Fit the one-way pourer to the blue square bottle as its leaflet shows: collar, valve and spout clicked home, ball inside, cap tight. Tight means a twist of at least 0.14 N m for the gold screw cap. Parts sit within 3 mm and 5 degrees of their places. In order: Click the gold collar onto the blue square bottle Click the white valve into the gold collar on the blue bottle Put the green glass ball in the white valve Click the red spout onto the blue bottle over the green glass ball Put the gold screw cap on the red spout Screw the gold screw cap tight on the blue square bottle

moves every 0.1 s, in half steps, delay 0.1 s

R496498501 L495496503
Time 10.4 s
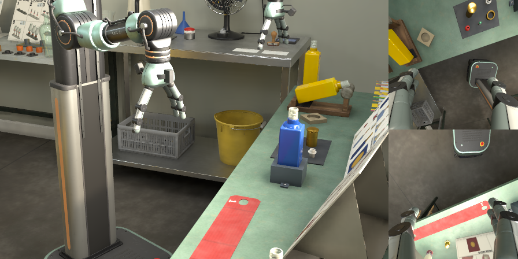C521 R479612557500600500567500574126t500425646i512574647m488574647e421566611 L572596723500600500432500427126t500575645i512426647m488426647e530501780

B503500495
L496496501 B509500483
B518500467
B526500453
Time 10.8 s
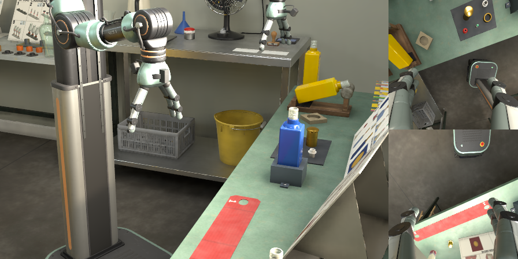C521 R473611552500600499571500570126t500425646i512574647m488574647e419566608 L576596714500600500428500431126t500575645i512426647m488426647e538501771

B531500443
R502504491 B535499435
B537499432
B534499437
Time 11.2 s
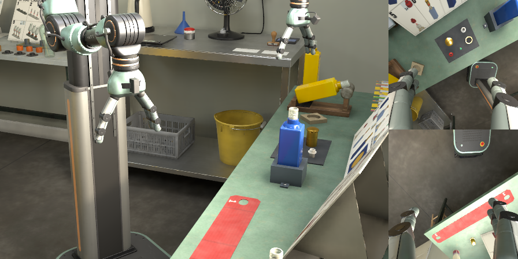C521 R458613532500600500583500556126t500425646i512574647m488574647e414566599 L588597672500600500416500446126t500575645i512426647m488426647e560501737

B531499441
B525500453
B518500467
B508500485
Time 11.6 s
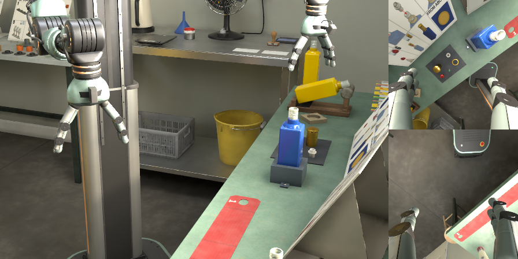C521 R441612520500600500590500543126t500425646i512574647m488574647e408566593 L591597638500600501409500459126t500575645i512426647m488426647e574501708

hold
hold
hold
hold
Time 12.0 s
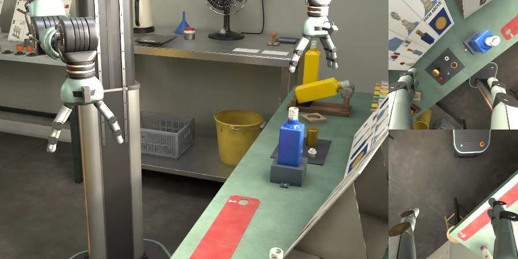C521 R440612521500600500591500542126t500425646i512574647m488574647e407566593 L591596639500600500409500459126t500575645i512426647m488426647e574501707

hold
hold
hold
hold
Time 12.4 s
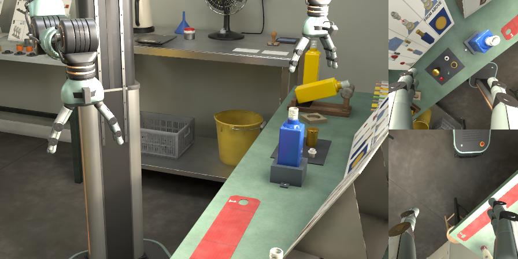C521 R440612520500600500591500542126t500425646i512574647m488574647e408566592 L591596637500600500409500459126t500575645i512426647m488426647e574501707

hold
L496510515500498500500t500498500i500502500m500502500e500498500
L496528522500494500500t500490500i500510500m500510500e496516508
L493548529500490500500t500488500i500512500m500512500e480568531
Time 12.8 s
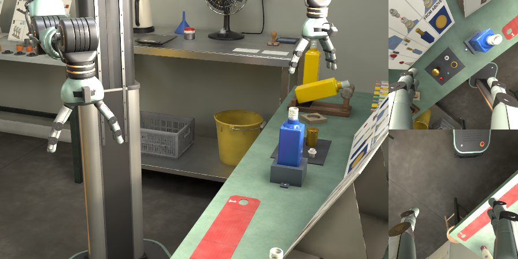C521 R440612520500600500591500542126t500425646i512574647m488574647e408566592 L591600640500600500410500457126t500572646i512429647m488429647e574502707

L488568532500488500500t500489500i500511500m500511500
L483582533499484498500t500492500i500511500m500511500
L481590529499482498500t500494500i500511500m500511500
L480596521499482498500t500494500i500511500m500511500
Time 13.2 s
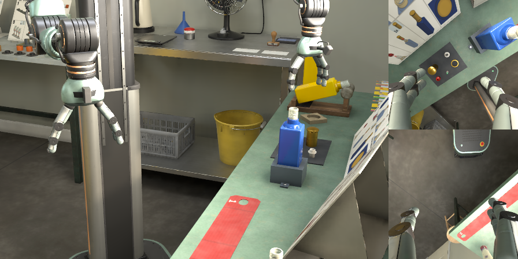C521 R440612520500600500591500543126t500425646i512574647m488574647e408566592 L588618647500600500415500447098t500559646i512444647m488444647e563527716

L482598512501482497500t500494500i500511500m500511500
L483600507502482499500t500493500i500511500m500511500
L484602506500480500500t500493500i500511500m500511500
L487590506499482498500t500492500i500510500m500510500
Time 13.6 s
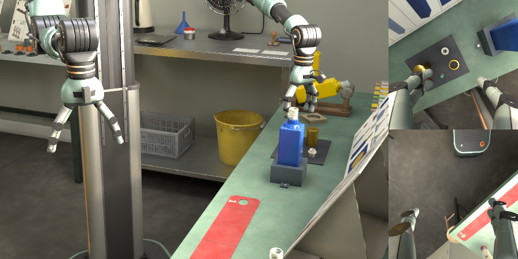C521 R440612520500600500591500542126t500425646i512574647m488574647e408566592 L585641649499600500424500435078t500552646i512457647m488457647e547551712

L488580508501486497500t500491500i500505500m500505500
L490566507501488497500t500491500i500504500m500504500
L493550507499490498500t500491500
L493536507499492498500t500500499i500504499m500504499
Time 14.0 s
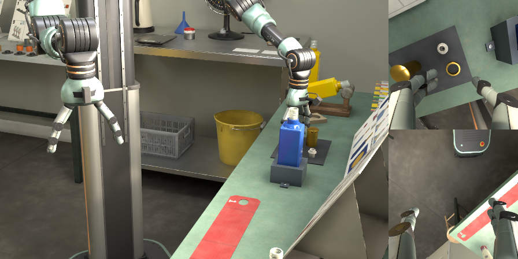C521 R440612520500600500591500542126t500425646i512574647m488574647e408566592 L583656650500600500430500428062t500542646i512463647m488463647e539560706

L494522506t500489498i500512498m500512498
Lt500497500i500502500m500502500
Lt500485498i500508499m500508499
L498498501t500501501i500494501m500494501
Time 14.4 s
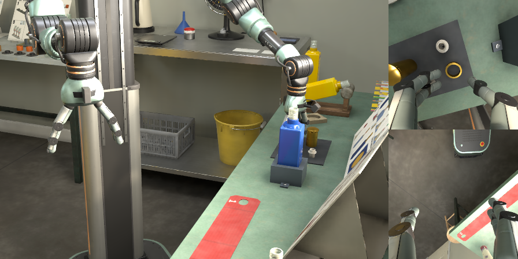C521 R440612520500600500591500542126t500425646i512574647m488574647e408566592 L582659651501600500432500427049t500535645i512469646m488469646e538561705

L498498501500498500500
Lt500506501
hold
hold
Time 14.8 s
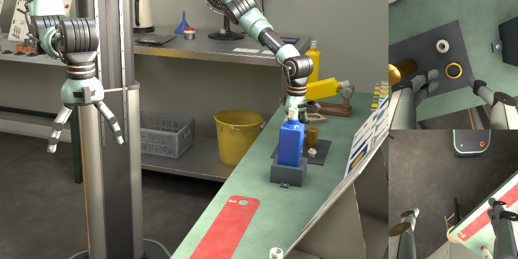C521 R440612520500600500591500542126t500425646i512574647m488574647e408566592 L582659651500600500432500426055t500536646i512464647m488464647e538561704

hold
L497496502
hold
hold
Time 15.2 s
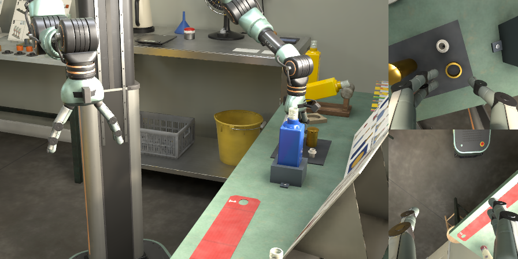C521 R440612520500600500591500542126t500425646i512574647m488574647e408566592 L582659651500600500432500427056t500537646i512464647m488464647e538561705

L498496501
hold
hold
L497514499
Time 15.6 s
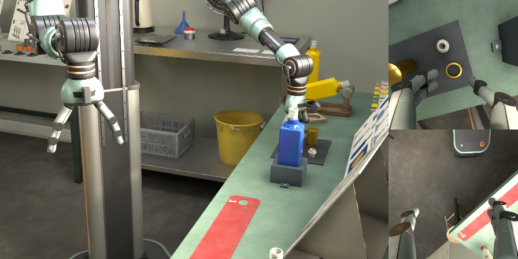C521 R440612520500600500591500542126t500425646i512574647m488574647e408566592 L582659651500600500432500427056t500537646i512464647m488464647e538561705

L499530498
L498536497
L498534497
L497528499
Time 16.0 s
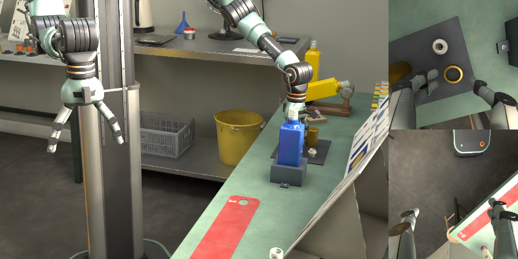C521 R440612520500600500591500542126t500425646i512574647m488574647e408566592 L582667650500600500432500426056t500537646i512464647m488464647e536565699

L498518501
L498508501
hold
hold
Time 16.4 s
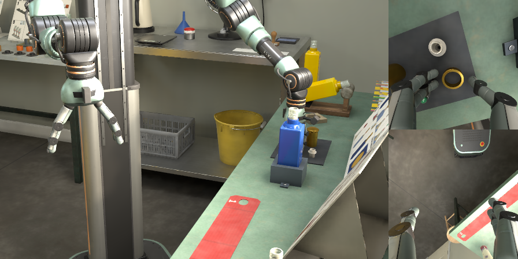C521 R440612520500600500591500542126t500425646i512574647m488574647e408566592 L583669650500600500432500427056t500537646i512464647m488464647e535565696

hold
Lt500491500i500509500m500509500
Lt500488500i500512500m500512500
Lt500488500i500512500m500512500
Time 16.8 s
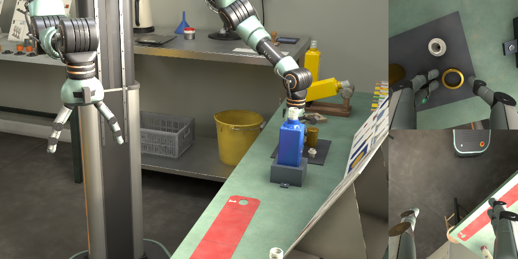C521 R440612520500600500591500542126t500425646i512574647m488574647e408566592 L582669650500600500432500427044t500531646i512470647m488470647e535565696

Lt500495499i500504499m500504499
Lt500485495i500511497m500511497
Lt500474489i500520493m500519493
L498490501t500469485i500525491m500524491
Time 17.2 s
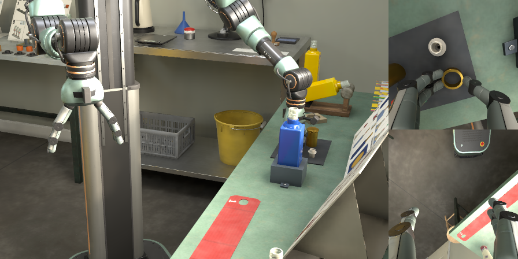C521 R440612520500600500591500542126t500425646i512574647m488574647e408566592 L582669650500600500432500427033t500524645i512474646m488475646e535565697

L498476501t500470486i500525491
L497458495500498500500t500470486i500527490m500525491
L492442488500492500500
L487428477500488500500
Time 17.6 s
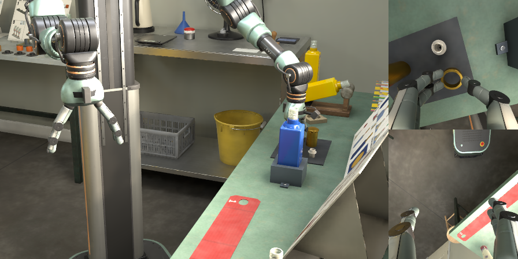C521 R440612520500600500591500542126t500425646i512574647m488574647e408566592 L582661649501600500434500425031t500523644i512475646m488476646e537563702

L483420463500486500500
L479418454502486499500
L479416451503486501500
L480416448501484502500
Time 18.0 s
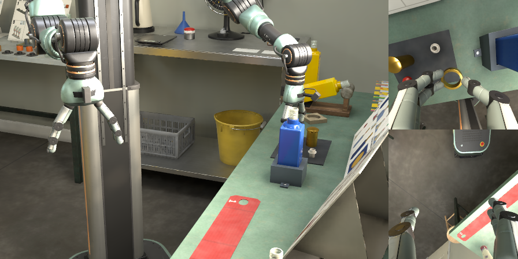C521 R440612520500600500591500542126t500425646i512574647m488574647e408566592 L578643639501600501443501418031t500523644i512475646m488476646e540560704

L479418451500484500500
L479414451500484500500
L479414451500486500500
L480418448501486502500
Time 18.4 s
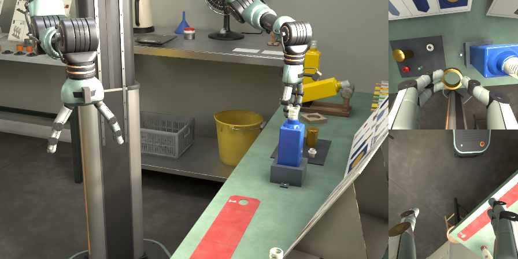C521 R440612520500600500591500542126t500425646i512574647m488574647e408566592 L574625628501600501453501412031t500523644i512475646m488476646e543560701

L482422445501486502500
L488436443502486499500
L492456441502488499500
L497478445501490502500
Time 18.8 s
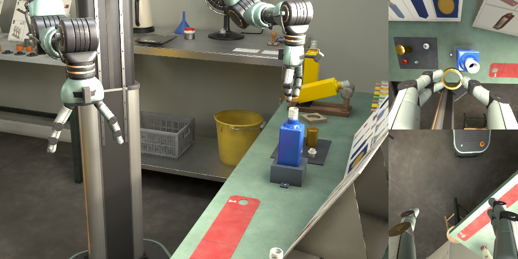C521 R440612520500600500591500542126t500425646i512574647m488574647e408566592 L571612615501600502462502407031t500523644i512475646m488476646e541564687

L502496453500492500500
L504506466
L501510483
L498508494
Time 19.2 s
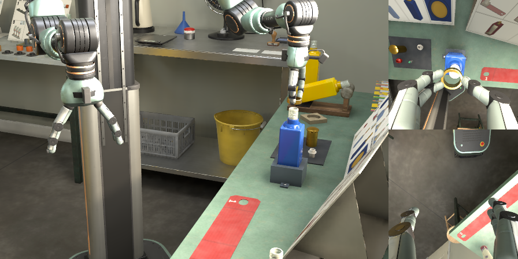C521 R440612520500600500591500543126t500425646i512574647m488574647e408566593 L572613607501600502466503406031t500523644i512475646m488476646e538566677

hold
L498500501
hold
hold
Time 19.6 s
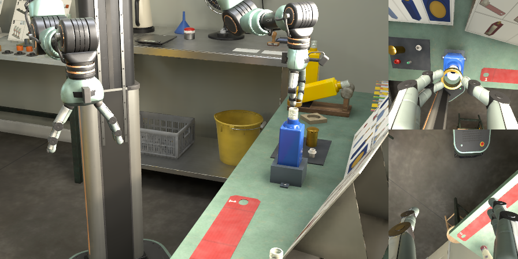C521 R440612520500600500591500542126t500425646i512574647m488574647e408566593 L572613607501600502466502406031t500523644i512475646m488476646e538566677

hold
hold
L497502499499500496500
L497506499
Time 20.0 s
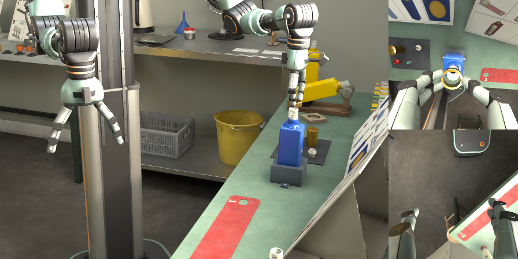C521 R440612520500600500591500542126t500425646i512574647m488574647e408566592 L572614607502600502466503406031t500523644i512475646m488476646e537567676

L497508502
L497508502
L498508501
R498498501 L498510501
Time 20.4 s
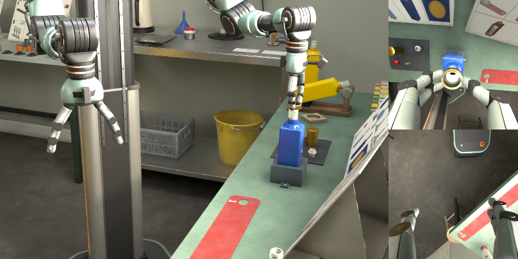C521 R440612520500600500591500542126t500425646i512574647m488574647e408566592 L572616607503600502466503406031t500523644i512475646m488476646e536567676

L498510501
L497510502
L498508504
L498508504
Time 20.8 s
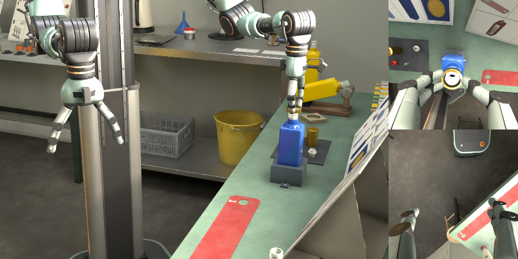C521 R440612520500600500591500542126t500425646i512574647m488574647e408566592 L572619607503600502466503406031t500523644i512475646m488476646e535568676

L498508501
L498510501
L498510501
L497508502t500471488
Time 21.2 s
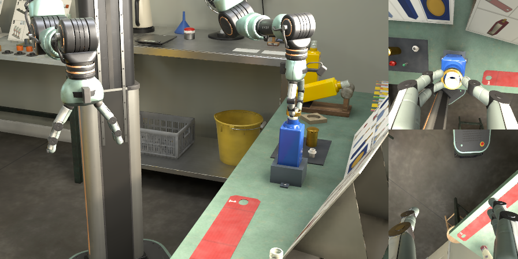C521 R440612520500600500591500542126t500425646i512574647m488574647e408566592 L572621607503600502466503406031t500523644i512475646m488476646e535568676

L497506502
L498506501500492500500
L498504501500478500500
L500504500500468500500
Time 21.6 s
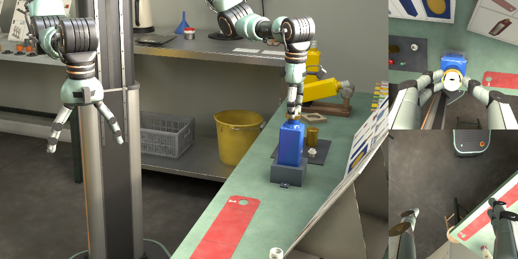C521 R440612520500600500591500542126t500425646i512574647m488574647e408566592 L572623607502600502473503404031t500524645i512475646m488476646e534568676

L501504502500466500500
L499504503499466498500t500472488i500525491m500523492
L499504503499466498500
L498504501500474500500
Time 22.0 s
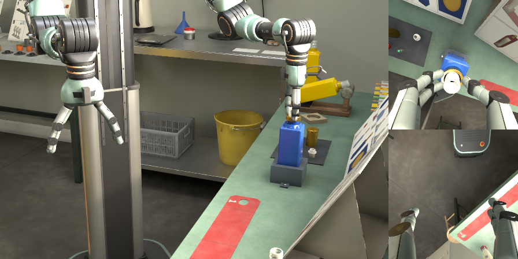C521 R440612520500600500591500542126t500425646i512574647m488574647e408566592 L572624607502600503499503400032t500524645i512475646m488476646e534569676

L498506501
L498508501
L498508501
L498504501
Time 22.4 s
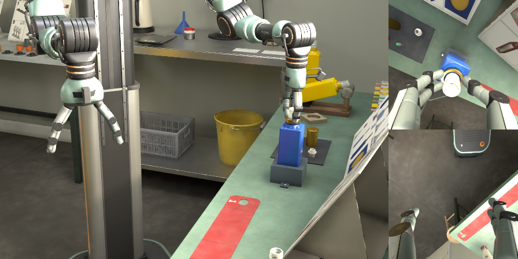C521 R440612520500600500591500542126t500425646i512574647m488574647e408566592 L571626607502600503504503400032t500524645i512475646m488476646e533569675

hold
L498496501
L499494503
L499492503
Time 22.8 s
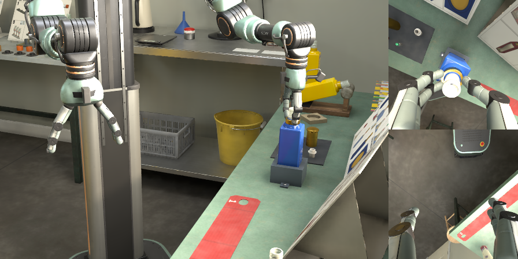C521 R440612520500600500591500542126t500425646i512574647m488574647e408566592 L572626607502600503504503400032t500524645i512475646m488476646e533569675

L498492501
hold
Lt500473489i500524491m500522492
hold
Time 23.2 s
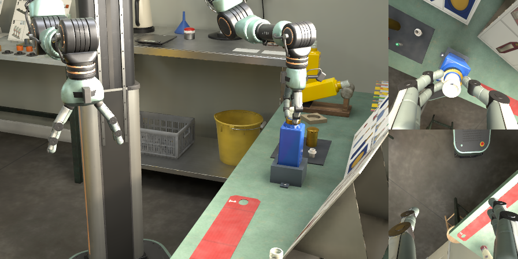C521 R440612520500600500591500542126t500425646i512574647m488574647e408566592 L572626607502600503504503400032t500524645i512475646m488476646e534569675

Lt500486496i500513497m500511497
L498494501t500499500i500501500m500501500
Lt500501500i500499500m500499500
L497492502t500502500i500497500m500497500
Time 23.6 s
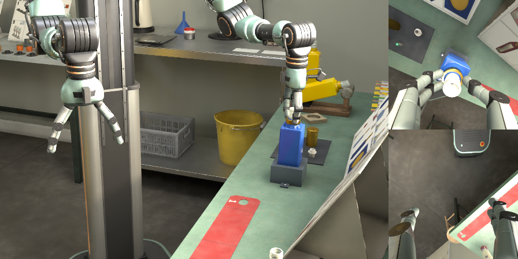C521 R440612520500600500591500542126t500425646i512574647m488574647e408566592 L572626607502600503504503400035t500526646i512473647m488475647e534569675

L501486504t500503499i500497499m500496499
L507478507500498500500t500508500i500493500m500493500
L524480518500494500500i500494500m500493500
L546492532500488500500
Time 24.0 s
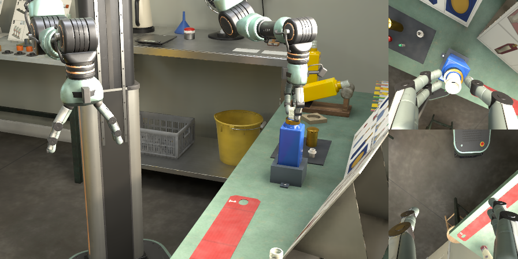C521 R440612520500600500591500542126t500425646i512574647m488574647e408566592 L574622608502600503506503400047t500532645i512468647m488469646e537567677

L559514552500484500500
L556536569498482501500
L547550577498480501500t500501500
L539556580498478501500
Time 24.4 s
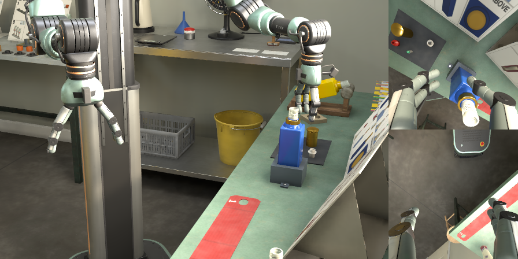C521 R440612520500600500591500542126t500425646i512574647m488574647e408566592 L586630622501600503520502402051t500534645i512466647m488466646e545562687

L533558579497480499500
L533560581497480499500
L529560572497480499500
L525558558497482499500
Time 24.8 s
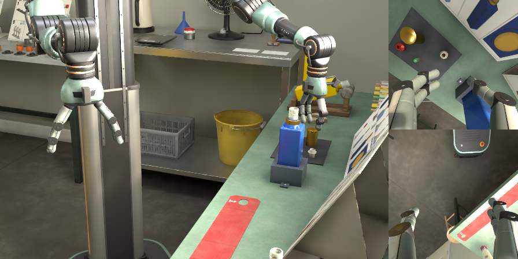C521 R440612520500600500591500542126t500425646i512574647m488574647e408566592 L594643639500600501535501406052t500535645i512466647m488466646e547558696

L518554541500486500500
L508550526500490500500
L501538512499494498500
L498526504
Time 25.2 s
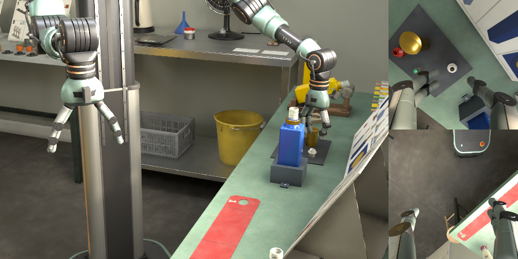C521 R440612520500600500591500542126t500425646i512574647m488574647e408566592 L597655645499600500542500409052t500535645i512466647m488466646e545560693

L498514501
L498504501
hold
hold
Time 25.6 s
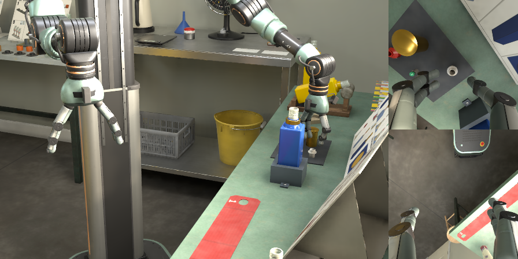C521 R440612520500600500591500542126t500425646i512574647m488574647e408566592 L597657645500600500543500409052t500535645i512466647m488466646e545561692

hold
hold
L498510501t500495500i500505500m500505500
L498524501
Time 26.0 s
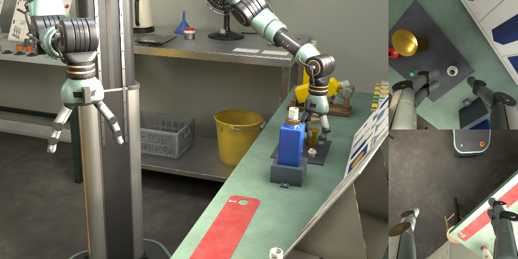C521 R440612520500600500591500542126t500425646i512574647m488574647e408566592 L597658645500600500542500409051t500534645i512467647m488467646e545561691

L498530501t500495500i500505500
L498530501t500495500i500505500m500504500
L497524502t500495500i500505500m500504500
L497514502t500492498i500506499m500506499
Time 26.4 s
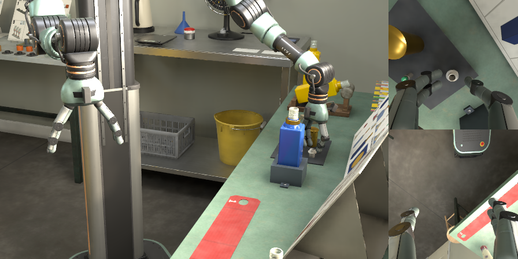C521 R440612520500600500591500542126t500425646i512574647m488574647e408566592 L597665645500600500543500410038t500528645i512473647m488472646e544562685

L498504501t500498500i500502500m500502500
L498500501t500492498i500506499m500506499
Lt500502501i500499501m500500501
hold
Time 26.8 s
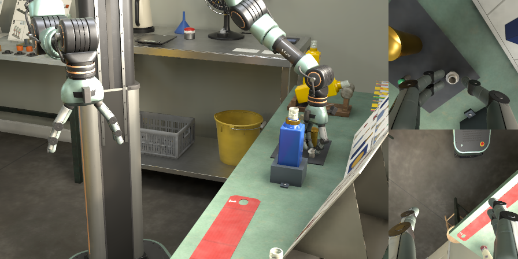C521 R440612520500600500591500542126t500425646i512574647m488574647e408566592 L597666645500600500542500409027t500522644i512478646m488477646e544563684

Lt500499502i500503501m500502501
Lt500496500i500505500m500505500
Lt500495500i500506500
Lt500494500i500506500m500505500
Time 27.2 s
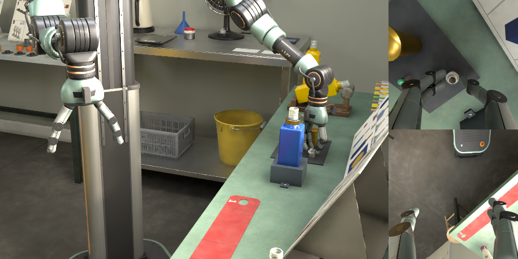C521 R440612520500600500591500542126t500425646i512574647m488574647e408566592 L597666645500600500542500409024t500521645i512480647m488480647e544563684

Lt500495500i500506500m500505500
Lt500495500i500506500m500505500
Lt500495500i500506500m500505500
Lt500499500i500501500m500505500
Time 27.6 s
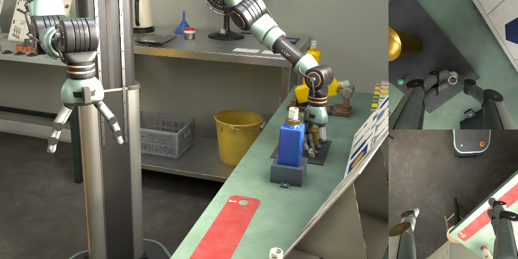C521 R440612520500600500591500542126t500425646i512574647m488574647e408566592 L597666645500600500542500409014t500516646i512486647m488485647e544563684

Li500501499m500505500
Lt500497498i500504498m500501499
L498496501t500493497i500507497m500503498
Lt500494498i500505499
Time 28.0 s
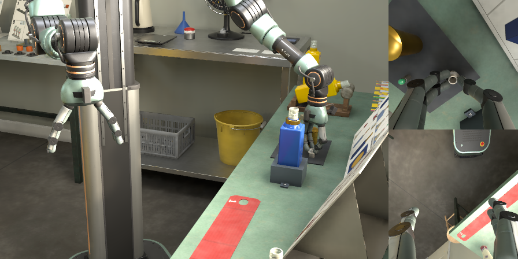C521 R440612520500600500591500542126t500425646i512574647m488574647e408566592 L597666645500600500542500409012t500515645i512487647m488487647e544563684

L498492501t500494498i500506498
L497480502t500494498
L494464499500498500500
L491444489500494500500
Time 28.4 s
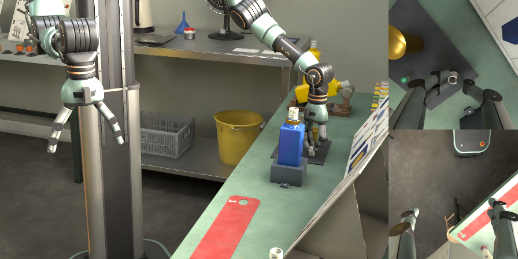C521 R440612520500600500591500542126t500425646i512574647m488574647e408566592 L596662645500600500543500410011t500514645i512487647m488486646e544562688

L484426477500492500500
L474416465503492501500t500494498m500504499
L467410455504490502500t500493498i500507498
L465406449502490503500t500492497i500508497m500505498
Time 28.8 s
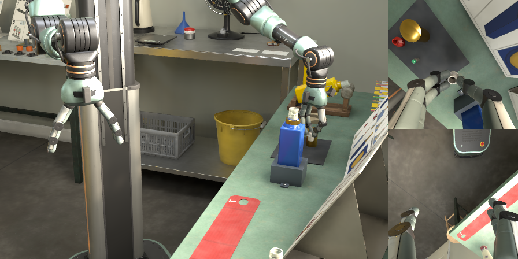C521 R440612520500600500591500542126t500425646i512574647m488574647e408566592 L591644637500600502549501413011t500514645i512487647m488486647e545560695

L467410450502490503500m500506498
L465408449504488502500
L465408451504488502500
L464410450502490503500
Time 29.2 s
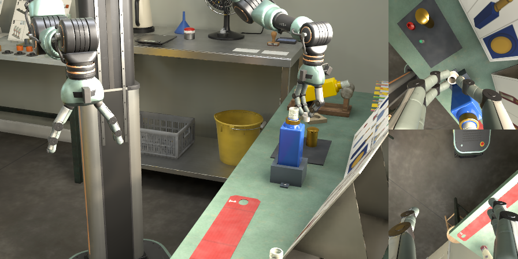C521 R440612520500600500591500542126t500425646i512574647m488574647e408566592 L584624626498600504556504418010t500513645i512486647m488486647e547559693

L463416445502490503500
L460428445502490503500
L460446445502492503500
L465470451503494501500t500494498i500507497m500505498
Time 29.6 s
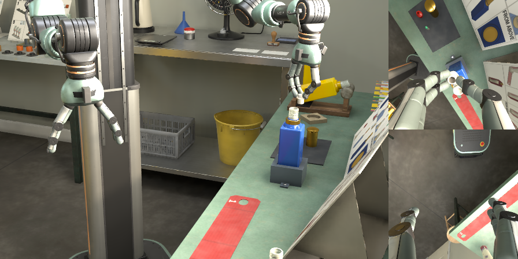C521 R440612520500600500591500543126t500425646i512574647m488574647e408566592 L576609614496600505562506422010t500513645i512486647m488486647e546561682

L469488458t500495498m500504498
L479504473500498500500
L487510484i500506498
hold
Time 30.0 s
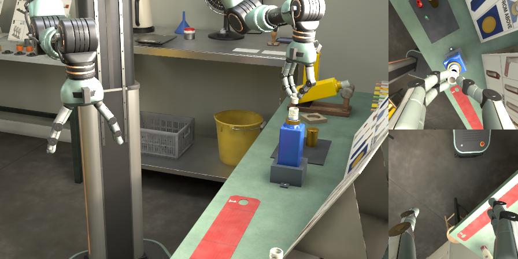C521 R440612520500600500591500543126t500425646i512574647m488574647e408566592 L571609607496600506564507423010t500514645i512486647m488486646e541565674

hold
hold
hold
hold
